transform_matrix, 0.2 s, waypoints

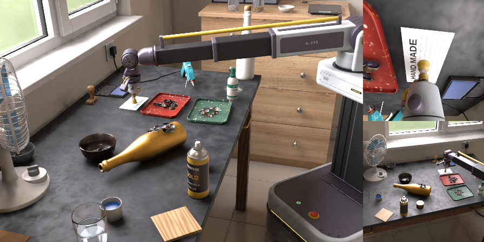R 829 -406 2, 0 0 -100, 88 -48 0, 0. Camera 1363 1081 716, -40 -80 -46, -89 46 -3
matrix: 0.476 0.880 -0.001 0.829 0.880 -0.476 0.000 -0.406 0.000 -0.001 -1.000 0.002; gripper: 0.000

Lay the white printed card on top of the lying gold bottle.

matrix: 0.476 0.880 -0.001 0.830 0.880 -0.476 0.000 -0.398 0.000 -0.001 -1.000 0.032
